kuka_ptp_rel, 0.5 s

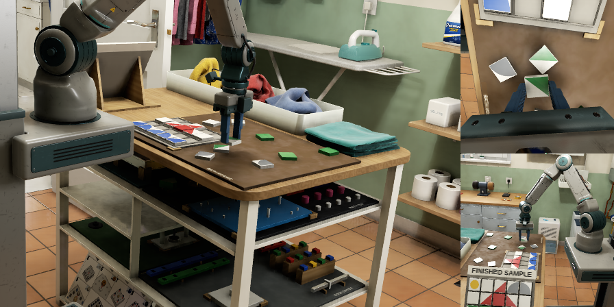R joints 64 41 43 121 -49 37 -81, 432 -206 61, 1 0 -100, 100 8 0, 41. Torso joints 529. Base. Camera -799 -1265 523, 72 62 -30, 67 -74 8

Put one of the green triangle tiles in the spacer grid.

PTP_REL {A1 -19.15, A2 -8.99, A3 -5.69, A4 6.64, A5 10.23, A6 -4.86, A7 46.31}
GRIP(36.1)
